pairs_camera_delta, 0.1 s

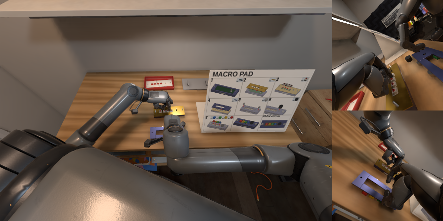R 13 90 590, 1 48 88, -1 -88 48, 9, tips 17 28 108, 26 64 109, 6 43 75, -13 40 67. L 9 -13 681, 41 47 78, -90 32 29, 0, tips 23 -44 80, 24 -51 125, 6 -44 75, -13 -40 67. Head 22 56. Camera 595, 0 -56 -83

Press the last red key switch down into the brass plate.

R: position x=-1 y=+0 z=+0 rotation rx=+0.0 ry=+0.0 rz=+0.0 thumb thumb_x=+0 thumb_y=+0 thumb_z=+0 index index_x=+0 index_y=+0 index_z=+0 middle middle_x=+0 middle_y=+0 middle_z=+0 ring ring_x=+0 ring_y=+0 ring_z=+0 | L: position x=-2 y=+1 z=+1 rotation rx=+0.0 ry=-0.4 rz=+0.3 thumb thumb_x=+0 thumb_y=+0 thumb_z=+0 index index_x=-1 index_y=+8 index_z=-3 middle middle_x=+0 middle_y=+0 middle_z=+1 ring ring_x=+0 ring_y=+0 ring_z=+0
